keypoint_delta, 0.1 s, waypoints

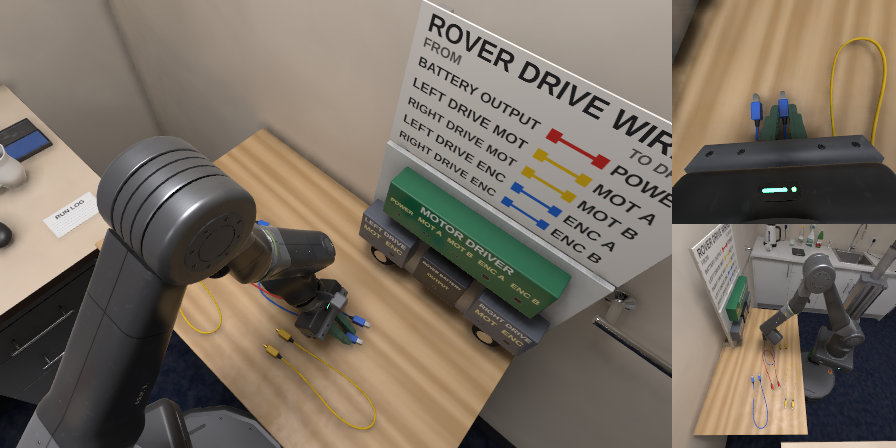R 71 826 253, 58 77 -29, -44 0 -90, 13. Camera 843, 5 84 53, 100 -6 0

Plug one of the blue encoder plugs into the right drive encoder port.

R497457500494501490505501513
